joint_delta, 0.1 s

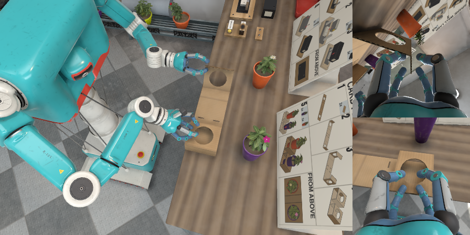R joints 59 38 -67 111 18 -78 -148, 542 -101 76, 76 10 -64, -35 -76 -54, 36, tips 0 -25 123, 24 0 123, 0 24 123, -24 0 123. L joints 17 25 -41 114 -48 -55 -18, 530 170 109, 100 -1 0, 1 100 -3, 34, tips 0 23 123, 23 0 123, 0 -24 123, -24 0 123. Torso joints 430. Base. Camera 647 -459 883, -19 43 -88, 96 26 -8

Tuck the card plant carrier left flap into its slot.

R498499498498500501501506t500500500i500500500m500506502r495500501 L500500500500500500500489t500494500i494500500m500506500r505500500 B500500500
